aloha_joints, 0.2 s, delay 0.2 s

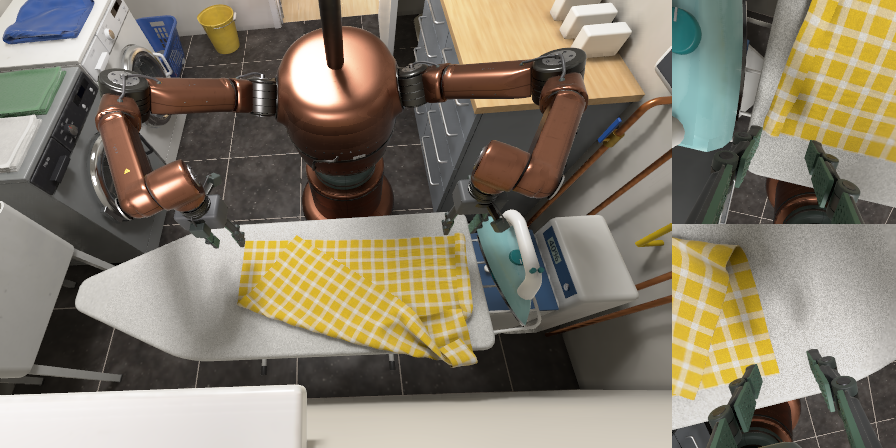R joints 143 82 -115 89 -60 92 -151, 606 -310 967, 0 0 -100, -1 -100 0, 58. L joints 129 82 -98 91 -65 96 -147, 599 298 953, -1 0 -100, 0 -100 0, 55. Torso joints 163. Camera 964 22 1730, -45 -5 -89, 3 100 -7
[2.256, 1.438, -1.705, 1.584, -1.132, 1.678, -2.565, 0.40, 2.490, 1.424, -2.015, 1.552, -1.046, 1.602, -2.642, 0.42, 0.163]

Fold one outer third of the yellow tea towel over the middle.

[2.199, 1.495, -1.698, 1.616, -1.132, 1.612, -2.668, 0.31, 2.493, 1.409, -2.040, 1.726, -1.047, 1.490, -2.434, 0.42, 0.163]
